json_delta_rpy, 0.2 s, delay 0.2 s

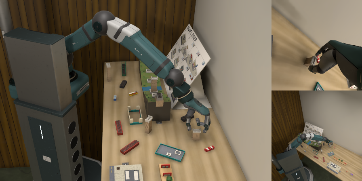R -17 -692 54, -21 -3 -98, 15 -99 0, 29, tips 15 17 124, 15 77 125, 7 43 74. Base. Camera -1026 -845 867, 78 33 -54, 39 -92 1

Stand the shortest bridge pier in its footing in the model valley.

{"arm": {"grip": 0.27, "thumb": {"thumb_x": -0.1, "thumb_y": 5.2, "thumb_z": 0.0}, "index": {"index_x": 0.2, "index_y": -4.4, "index_z": -0.1}}}
